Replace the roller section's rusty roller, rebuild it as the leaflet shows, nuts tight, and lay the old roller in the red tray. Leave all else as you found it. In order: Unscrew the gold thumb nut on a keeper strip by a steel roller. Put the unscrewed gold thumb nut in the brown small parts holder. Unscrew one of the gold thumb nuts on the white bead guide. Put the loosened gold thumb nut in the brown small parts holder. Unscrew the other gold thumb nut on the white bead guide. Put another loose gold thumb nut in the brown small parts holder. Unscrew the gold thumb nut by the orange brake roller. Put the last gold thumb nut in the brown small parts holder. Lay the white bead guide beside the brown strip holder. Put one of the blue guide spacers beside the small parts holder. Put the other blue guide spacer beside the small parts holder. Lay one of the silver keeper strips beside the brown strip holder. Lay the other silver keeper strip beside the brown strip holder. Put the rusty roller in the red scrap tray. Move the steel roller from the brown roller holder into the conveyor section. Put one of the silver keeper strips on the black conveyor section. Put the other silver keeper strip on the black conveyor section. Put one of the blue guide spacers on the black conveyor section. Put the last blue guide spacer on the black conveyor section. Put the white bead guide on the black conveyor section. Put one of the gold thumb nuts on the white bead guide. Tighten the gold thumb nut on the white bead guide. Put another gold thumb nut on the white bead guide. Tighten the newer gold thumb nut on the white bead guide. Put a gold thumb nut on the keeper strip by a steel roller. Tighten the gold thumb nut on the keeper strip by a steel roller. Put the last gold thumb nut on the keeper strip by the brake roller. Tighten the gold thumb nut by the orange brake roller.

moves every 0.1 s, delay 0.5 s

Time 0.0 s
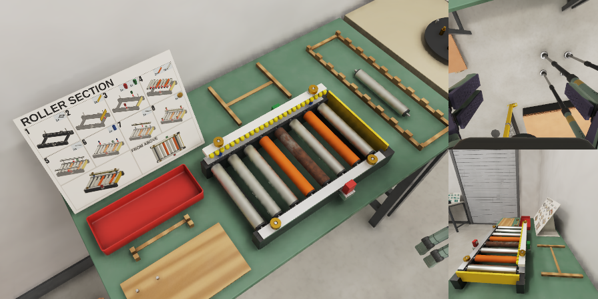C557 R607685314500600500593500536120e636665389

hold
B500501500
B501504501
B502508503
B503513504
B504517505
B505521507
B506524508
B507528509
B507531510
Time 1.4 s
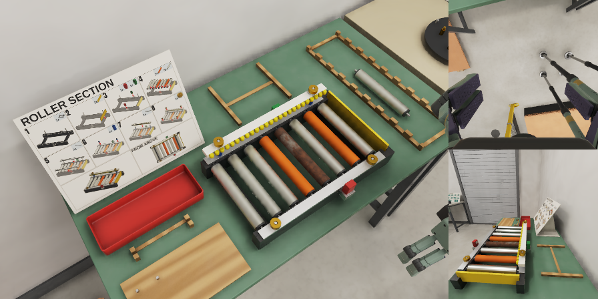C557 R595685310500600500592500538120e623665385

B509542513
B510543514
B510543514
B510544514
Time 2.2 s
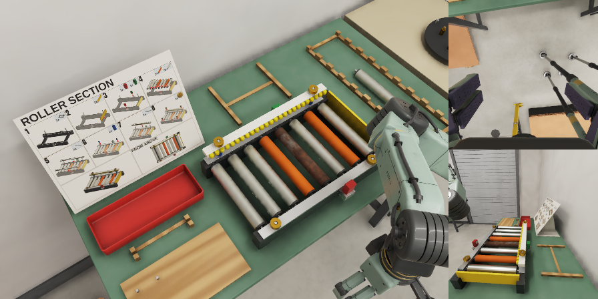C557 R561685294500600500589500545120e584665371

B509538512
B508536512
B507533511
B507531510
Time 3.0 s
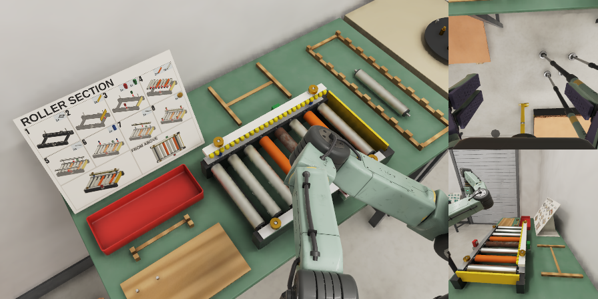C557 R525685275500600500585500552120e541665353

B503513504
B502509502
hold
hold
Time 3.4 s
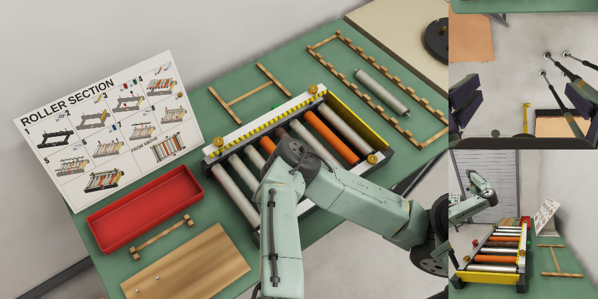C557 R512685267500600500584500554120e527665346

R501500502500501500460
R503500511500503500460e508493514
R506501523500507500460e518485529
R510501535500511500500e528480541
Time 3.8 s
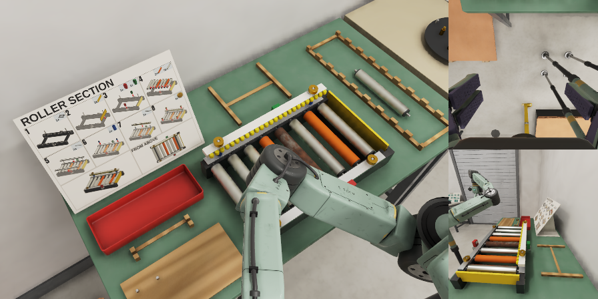C557 R507685263500600500583500555120e520665343

R512502543500513500500e531487545
R512502548500514500460e536489547
R512502548500514499460e540490545
R513502547500515499460
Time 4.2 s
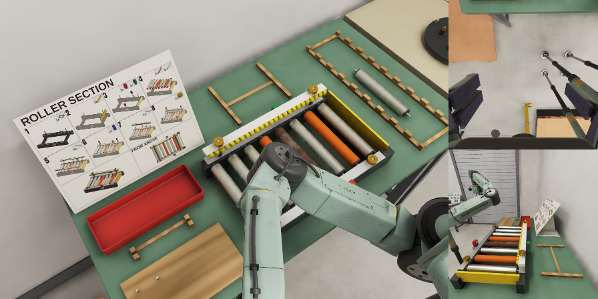C557 R508685265500600500584500554120e522664345

R513502546500515499464
R512502545500514499500e540499534
R512503546500514500500e548494531
R512502545501514500500
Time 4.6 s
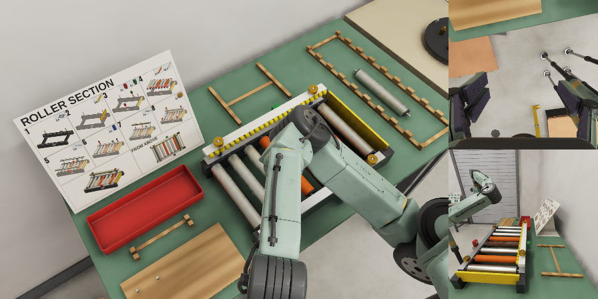C557 R512686283499600500593501537099e535657365

R512501546501514499500e542506524
R511502547500515499500e551498520
R511503545500514500500
R510502535501511500500e535503512
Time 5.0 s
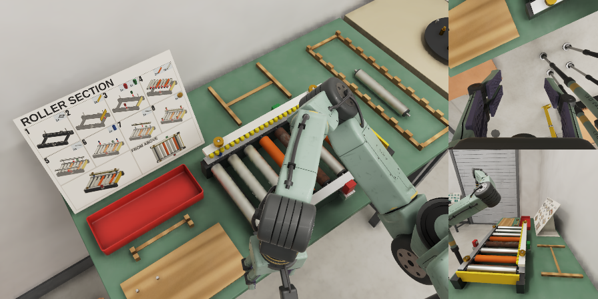C557 R518687304500600499599500515062e553657382

R506501525501507499500
R502500513501504499500
hold
hold
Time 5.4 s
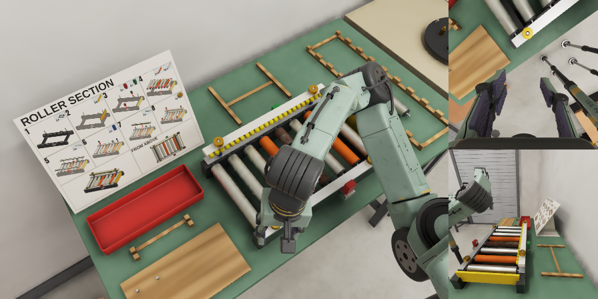C557 R523688324500600499600500493054e574657393

R500500499
hold
hold
hold
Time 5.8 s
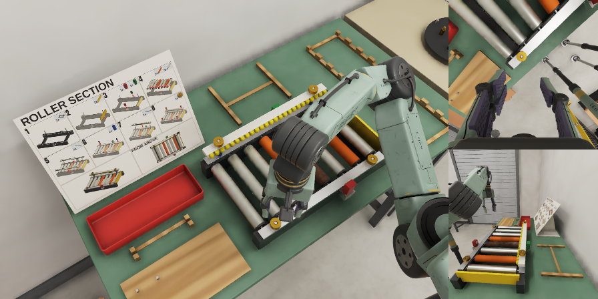C557 R526689336500600500598500481054e585659397

hold
R499500500
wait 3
R500509502500500500486
R500519505e512502503
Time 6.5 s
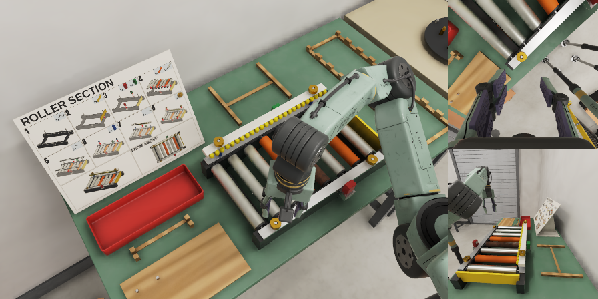C557 R526689336500600500598500481054e584658397

R500528509e519501503
R500533510
R499537508
R499536506
R500529503
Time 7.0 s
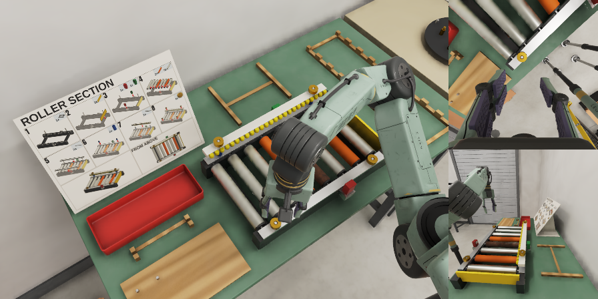C557 R525690336500600500598500481054e584659397

R501519501
R501510500
R500503500
hold
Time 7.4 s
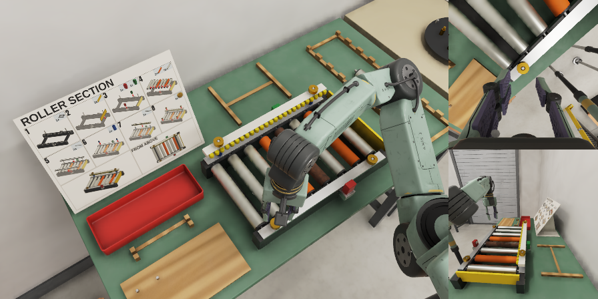C557 R525704340500600500598500481040e590663399

hold
R500503500
R500507500
R500510501
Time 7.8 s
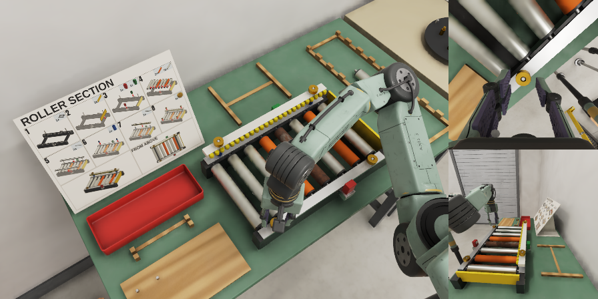C557 R525714341500600500598500481040e590668401

R500511501
R500510500
R500507500
R500503500
hold
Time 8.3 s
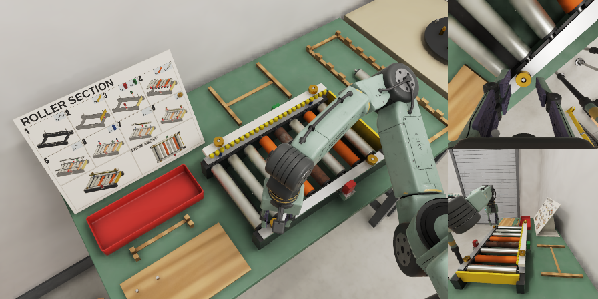C557 R525715341500600500598500481040e590668402

hold
R500500500500500500476
hold
hold
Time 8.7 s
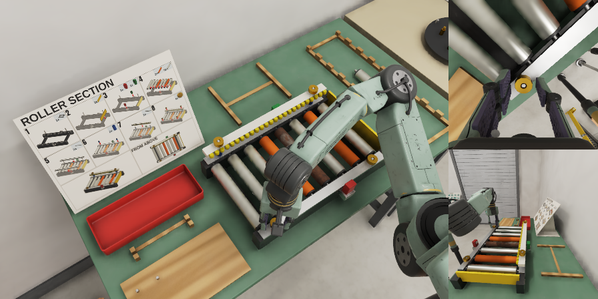C557 R525719341500600500598500481040e590670402

hold
hold
hold
hold
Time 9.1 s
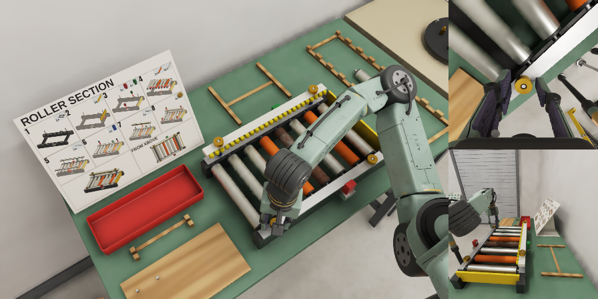C557 R525720341500600500598500481036e590670402

hold
hold
hold
R499500500500489501500e500503501
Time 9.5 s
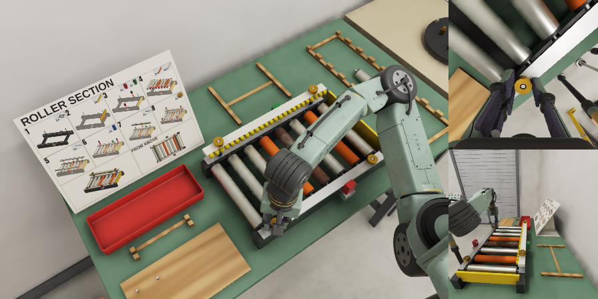C557 R526720341500600500598500481027e591670402

R499500500500477501500
R499500501500467500500
R499499501500459500500e497509502
R500499501500455500500e499503501
R500499501500454500500e501498500
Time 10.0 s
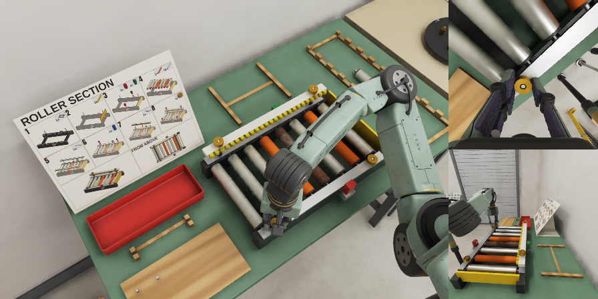C557 R526720341500600500598500481026e591670402

R500499500500455500500e501498500
R500499500500455500500e501497499
R500499500500454500500e501499500
R500499500500455500500e501498500
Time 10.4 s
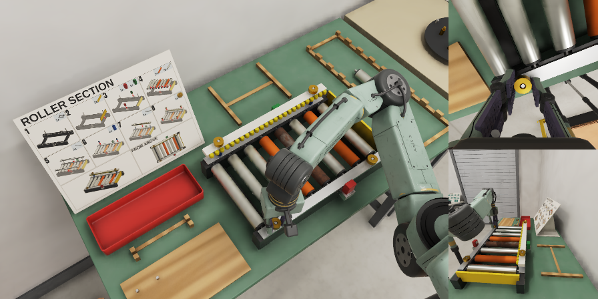C557 R525720341500600500596500527026e589675403

R500499500500454500500e501499500
R501499500500457500500e498506501
R501499501500464500500e501500500
R501499501500473500500e503494499
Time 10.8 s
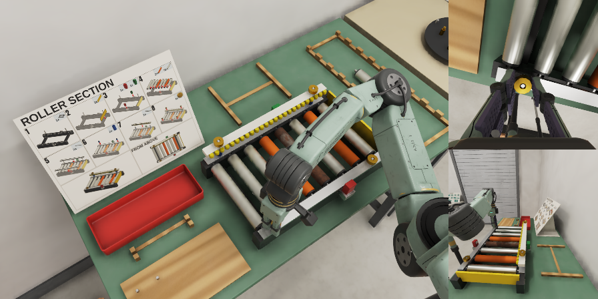C557 R525720341500600500557500582026e589674403

R501499501500485500500
R501499501500495500500
hold
hold
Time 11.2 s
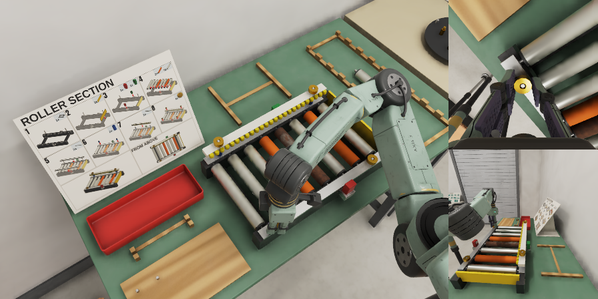C557 R525720341500600500492500600026e589675403

R501499501501489500500
R501499501501476500500e500498500
R501499501501464500500e501497500
R501499501501456500500e501497499
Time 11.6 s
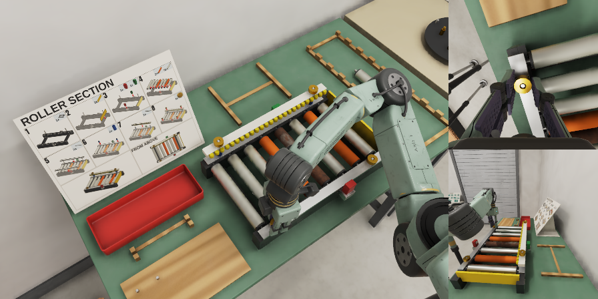C557 R525720341500600499467500594026e589674403

R501499501501452500500e500500500
R501499502501451500500e500498500
R501499502501451500500e500500500
R500499502501450500500e501499500
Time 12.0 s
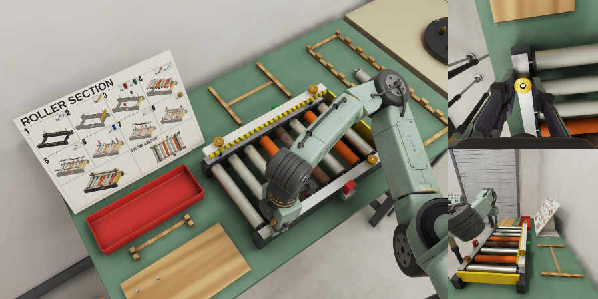C557 R525719341499600499451500587026e589675403

R500498502501452500500e500500500
R500498502501451501500e503494499
R500498502501451501500e501499500
R500498502501451501500e502498500
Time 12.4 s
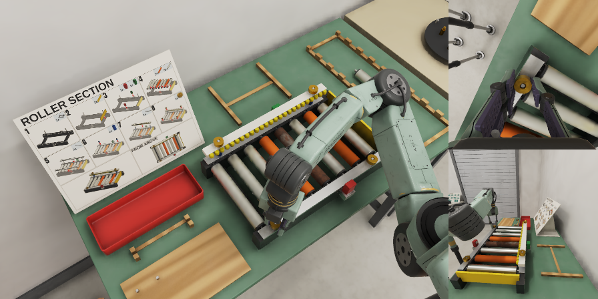C557 R525719340500600499406500535026e589675403

R500498502500451501500e500502500
R500498502500451501500e502498500
R500498502501452501500e500502500
R500498502501451501500e502499499
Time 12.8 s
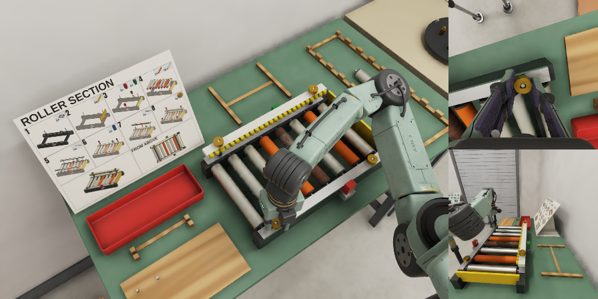C557 R525719340500600499408500461026e589674403

R499498502500450500500e499502500
R499498502500452500500
R499498502500461501500e493517503
R499498502500471501500
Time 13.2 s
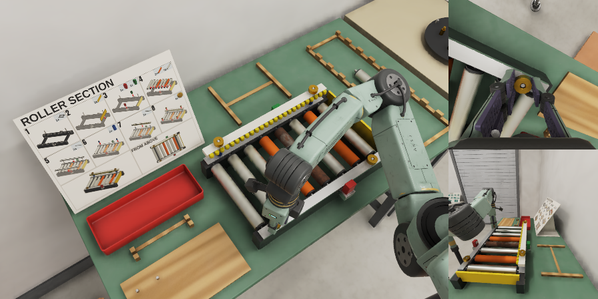C557 R525719340500600499458500409026e589674403

R499498501500485501500
R499498501501495500500
hold
hold
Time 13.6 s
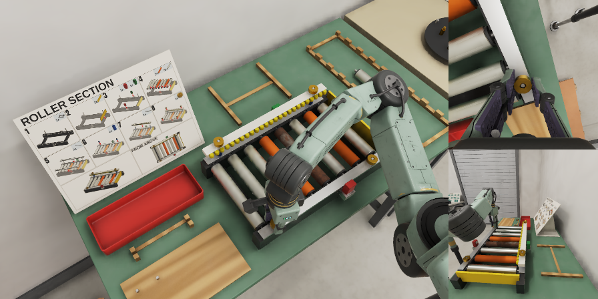C557 R526719340500600500531500405026e587677404

R499498502500501501515
R499498502500501501510
hold
R500500500
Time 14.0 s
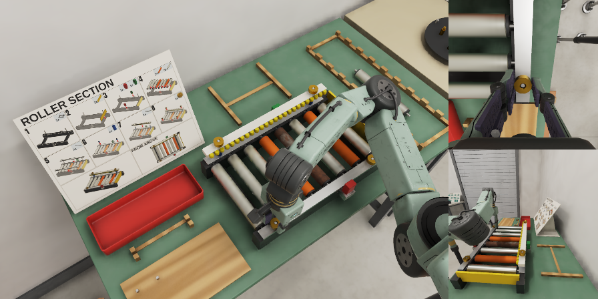C557 R526719341500600500556500417026e586681404

R500500499500507500500
R500500499500519500500e504490499
R500500500500532500500
R501500500500544500500e511478496
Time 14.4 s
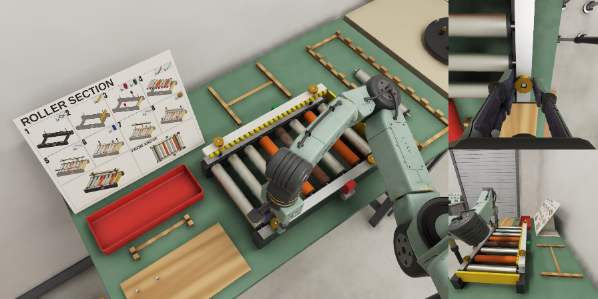C557 R525719341500600500556500417032e586681404

R501500500500551500500
R500500500500554500500e512472493
R500500500499553500500e513471492
R500500500499554500500e509480494
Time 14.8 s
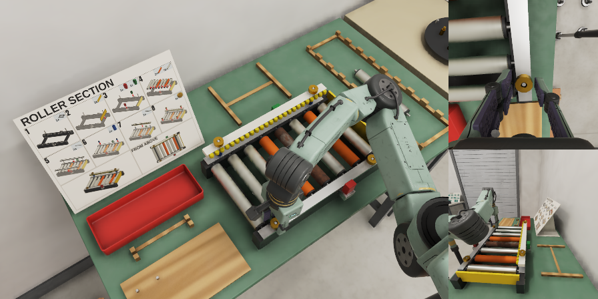C557 R525719341500600500544500410036e587679404

R500500500500554500500e503493498
R500500501500553500500e499504501
R500500500500552500500e499503502
R500500500500554500500e500499500
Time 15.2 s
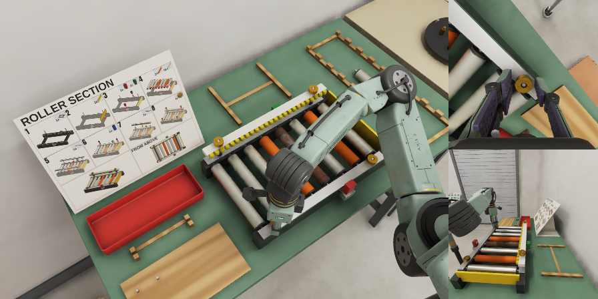C557 R525719341500600500473500404036e591669402

R500500500500554500500e500501500
R500500500500553500500e501499499
R499500500500553500500e500500500
R500500500500552500500e499500501
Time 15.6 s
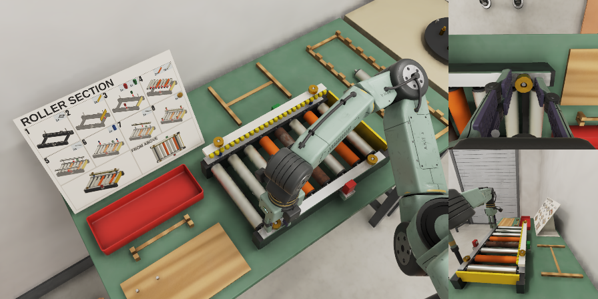C557 R526719341500600500411500454036e593664400

R500500500500554500500e500498500
R500500500500553500500e500501500
R500500500500554500500e501499499
R500500500500553500500e500500500
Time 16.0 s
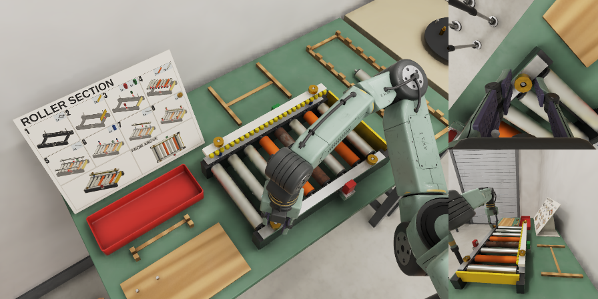C557 R525719341500600500406500534036e593664400

R500500500500553500500e500501501
R500500500499553500500e501499500
R500500500499554500500e500501501
R500500500500553500500e500498499
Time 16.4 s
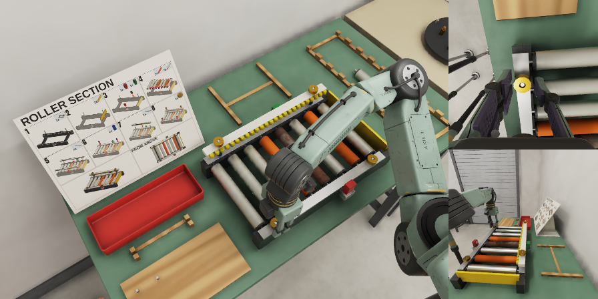C557 R525719341500600500460500592036e593664400

R500500499500552500500e500499499
R500500500500554500500e498506502
R500500500500553500500e500500500
R500500500500553500500e501497499
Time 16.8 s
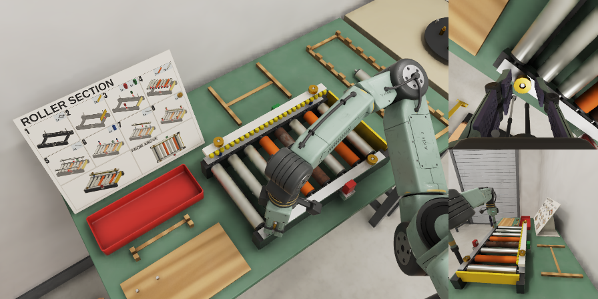C557 R525719341500600500540500592036e594663400

R500500500500549500500e502496499
R500500500500538500500
R500501500500526500500
R500500500
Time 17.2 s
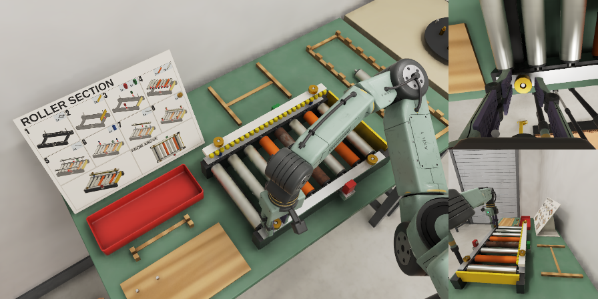C557 R525719341500600500594500534036e593664401

hold
hold
R500500500500500500480
hold
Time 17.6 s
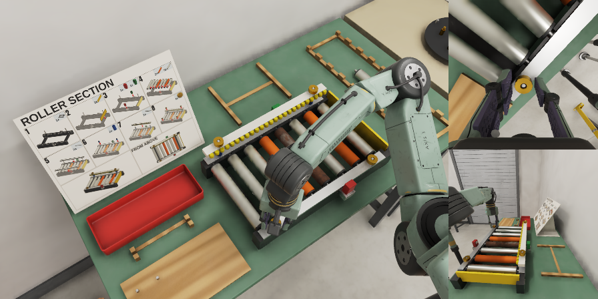C557 R525719341500600500593500464036e594661399

hold
hold
hold
hold
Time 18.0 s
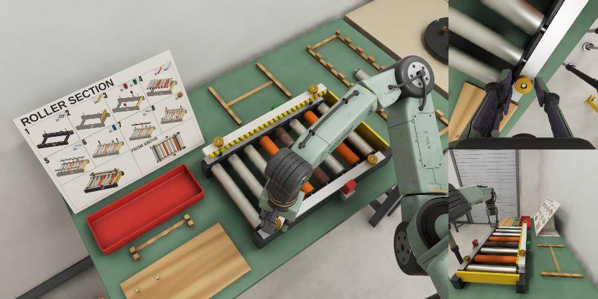C557 R525719341500600500590500456036e595660399

hold
hold
hold
hold
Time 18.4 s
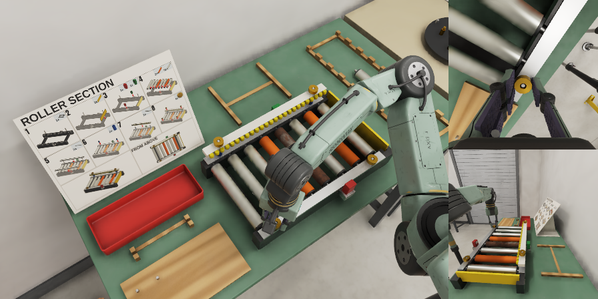C557 R526719341500600500590500456027e595660399

R499500501500489500500
R499500501500475500500
R499500500500463500500
R499500500500454500500
R499500500500450500500
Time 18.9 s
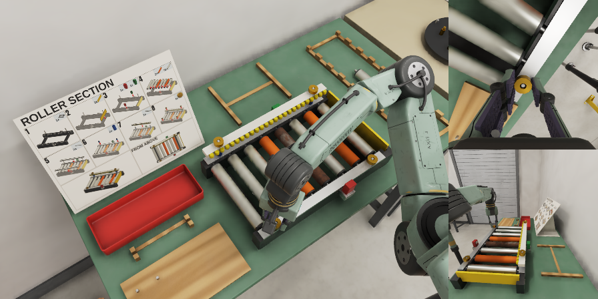C557 R526719341500600500590500456026e595660399

R500500500500450500500e491523505
R500499500500448500500e498508502
R500499500500449500500e499505501
R500499500500450500500e501500501
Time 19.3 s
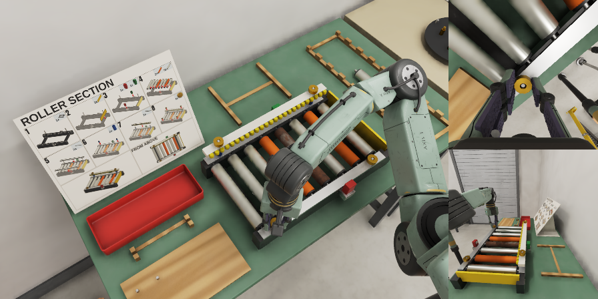C557 R525719341500600500599500488026e592665401

R500499501500451500500e499503501
R500499501500450500500e501499500
R500499501500449500500e501499500
R501499501500450500500e502497500
